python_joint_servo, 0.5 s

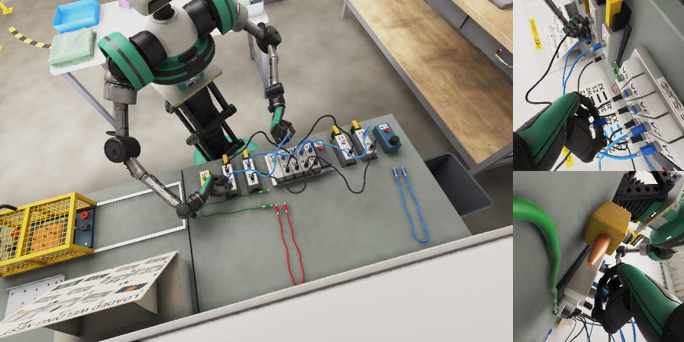R joints 29 45 -40 65 -44 83 -11, 470 -191 72, 56 80 -22, -82 57 -1, 1, tips 16 35 106, 20 57 108, 7 45 63, -10 43 56, -22 41 51. L joints 19 43 -41 112 21 -21 -54, 539 94 146, 94 4 -35, -4 100 -1, 2, tips 18 -34 105, 19 -58 108, 6 -45 63, -11 -43 56, -22 -42 51. Torso joints 334. Base. Camera 900 -344 992, -38 26 -89, 69 71 -9
right.servo_j([0.513, 0.785, -0.693, 1.130, -0.769, 1.455, -0.184])
right.gripper.move(0.001)
right.move_thumb(0.016, 0.035, 0.106)
right.move_index(0.020, 0.057, 0.108)
right.move_middle(0.007, 0.045, 0.063)
right.move_ring(-0.010, 0.043, 0.056)
right.move_little(-0.022, 0.041, 0.051)
left.servo_j([0.336, 0.758, -0.716, 1.959, 0.365, -0.369, -0.941])
left.gripper.move(0.002)
left.move_thumb(0.018, -0.034, 0.105)
left.move_index(0.019, -0.058, 0.108)
left.move_middle(0.006, -0.045, 0.063)
left.move_ring(-0.011, -0.043, 0.056)
left.move_little(-0.022, -0.042, 0.051)
torso.move(0.334)
base.move(0.000, 0.000, 0.000)

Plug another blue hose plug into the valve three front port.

right.servo_j([0.502, 0.806, -0.685, 1.162, -0.763, 1.446, -0.176])
right.gripper.move(0.000)
right.move_thumb(0.019, 0.050, 0.096)
right.move_index(0.021, 0.043, 0.098)
right.move_ring(-0.010, 0.043, 0.055)
right.move_little(-0.021, 0.041, 0.052)
left.servo_j([0.332, 0.757, -0.714, 1.962, 0.361, -0.370, -0.940])
left.gripper.move(0.000)
left.move_thumb(0.020, -0.042, 0.102)
left.move_index(0.020, -0.049, 0.103)
left.move_middle(0.007, -0.045, 0.063)
left.move_ring(-0.011, -0.044, 0.055)
